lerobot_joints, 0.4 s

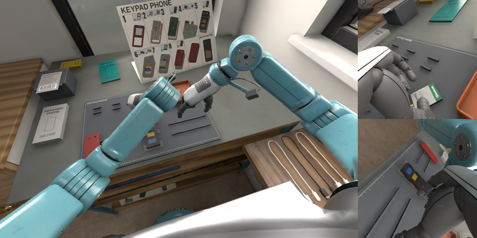R joints 47 44 -35 118 82 -84 -38, 420 -150 93, 12 1 -99, 0 100 1, 51, tips 15 1 124, 15 92 125, 6 43 74. L joints 48 -9 -53 84 -16 -114 112, 529 0 31, 31 -16 -94, -45 -89 0, 21, tips 17 -22 107, 17 -72 108, 6 -43 74. Torso joints 295. Base. Camera 143 -21 480, 56 -16 -81, -28 -96 0
{"right_j1.pos": 47.3, "right_j2.pos": 43.6, "right_j3.pos": -34.9, "right_j4.pos": 118.3, "right_j5.pos": 82.2, "right_j6.pos": -83.5, "right_j7.pos": -37.7, "right_grip.pos": 53, "right_thumb_x.pos": 15.2, "right_thumb_y.pos": 1.4, "right_thumb_z.pos": 124.3, "right_index_x.pos": 15.2, "right_index_y.pos": 92.0, "right_index_z.pos": 125.2, "right_middle_x.pos": 6.2, "right_middle_y.pos": 43.3, "right_middle_z.pos": 74.3, "left_j1.pos": 48.0, "left_j2.pos": -9.1, "left_j3.pos": -53.5, "left_j4.pos": 84.2, "left_j5.pos": -16.2, "left_j6.pos": -114.1, "left_j7.pos": 112.1, "left_grip.pos": 22, "left_thumb_x.pos": 16.9, "left_thumb_y.pos": -21.8, "left_thumb_z.pos": 106.6, "left_index_x.pos": 16.7, "left_index_y.pos": -71.8, "left_index_z.pos": 107.5, "left_middle_x.pos": 6.2, "left_middle_y.pos": -43.5, "left_middle_z.pos": 74.2, "t1.pos": 295.1, "forward.pos": 0.0, "left.pos": 0.0, "turn_left.pos": 0.0}

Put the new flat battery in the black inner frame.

{"right_j1.pos": 46.6, "right_j2.pos": 47.0, "right_j3.pos": -32.3, "right_j4.pos": 118.1, "right_j5.pos": 85.7, "right_j6.pos": -84.2, "right_j7.pos": -40.1, "right_grip.pos": 53, "right_thumb_x.pos": 15.9, "right_thumb_y.pos": 1.1, "right_thumb_z.pos": 124.0, "right_index_x.pos": 15.2, "right_index_y.pos": 92.0, "right_index_z.pos": 125.2, "right_middle_x.pos": 6.3, "right_middle_y.pos": 43.4, "right_middle_z.pos": 73.8, "left_j1.pos": 48.1, "left_j2.pos": -9.0, "left_j3.pos": -53.8, "left_j4.pos": 83.9, "left_j5.pos": -15.6, "left_j6.pos": -113.7, "left_j7.pos": 112.6, "left_grip.pos": 22, "left_thumb_x.pos": 17.0, "left_thumb_y.pos": -22.0, "left_thumb_z.pos": 106.6, "left_index_x.pos": 16.5, "left_index_y.pos": -71.3, "left_index_z.pos": 107.2, "left_middle_x.pos": 6.2, "left_middle_y.pos": -43.5, "left_middle_z.pos": 74.3, "t1.pos": 295.3, "forward.pos": 0.0, "left.pos": 0.0, "turn_left.pos": 0.0}
